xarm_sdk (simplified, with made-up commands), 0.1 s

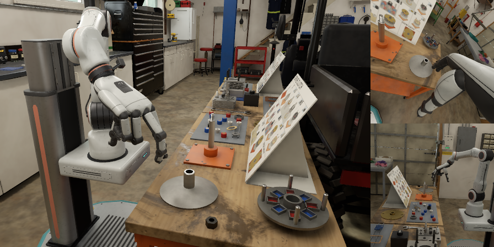R 355 -340 116, 0 0 -100, 97 -26 0, 136, tips 21 -16 175, 33 148 177, 9 149 178, -15 57 106, -30 53 105. Base. Camera 647 -954 419, -23 91 -33, 97 25 1
arm.set_servo_cartesian([354.7, -340.3, 115.8, -179.8, -0.1, 75.0])
arm.set_gripper_position(850)
arm.move_thumb(21.3, -15.6, 175.2)
arm.move_index(33.0, 148.3, 177.0)
arm.move_middle(8.7, 149.2, 177.9)
arm.move_ring(-14.7, 56.7, 106.3)
arm.move_little(-30.3, 52.6, 104.6)
base.move(0.0, 0.0, 0.0)

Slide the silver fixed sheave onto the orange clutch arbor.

arm.set_servo_cartesian([354.9, -340.3, 115.5, -179.7, -0.1, 75.1])
arm.move_thumb(21.2, -15.4, 175.3)
arm.move_index(33.9, 148.3, 177.0)
arm.move_middle(8.8, 149.2, 177.9)
arm.move_ring(-14.7, 55.6, 99.8)
arm.move_little(-29.3, 53.6, 89.6)
base.move(0.1, 0.1, 0.0)
